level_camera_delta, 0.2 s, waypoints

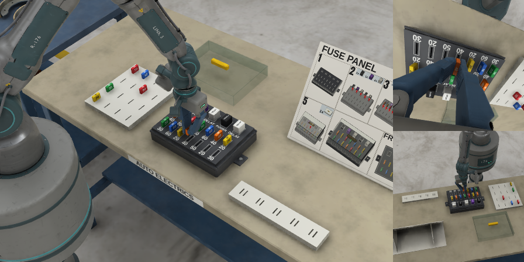R -115 1129 1166, -4 100 2, -76 -4 65, 8. Base. Camera 1221, -6 70 71, 100 8 0

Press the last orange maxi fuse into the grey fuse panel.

R500499500500500500492 B501499500
